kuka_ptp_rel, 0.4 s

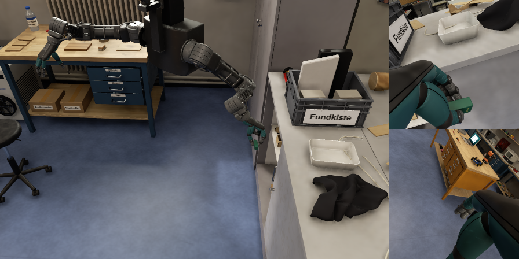R joints 84 57 -58 104 -112 89 -140, 581 -288 1108, 0 0 -100, 100 0 0, 96, tips 15 -12 123, 21 106 124, 4 106 125, -13 107 122. L joints -45 25 59 130 11 -105 106, 145 675 857, 23 21 -95, 68 -73 0, 13, tips 15 -33 124, 24 -60 125, 7 -61 124, -10 -43 56. Torso joints 405. Base. Camera 1211 1219 1887, -58 -51 -63, -65 76 -2

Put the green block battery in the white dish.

R: PTP_REL {A1 -0.05, A2 0.03, A3 -0.01, A4 0.03, A5 -0.03, A6 -0.05, A7 0.00}
L: PTP_REL {A1 2.44, A2 6.40, A3 7.82, A4 -4.99, A5 3.19, A6 -5.15, A7 2.28}
L: GRIP(0.0)
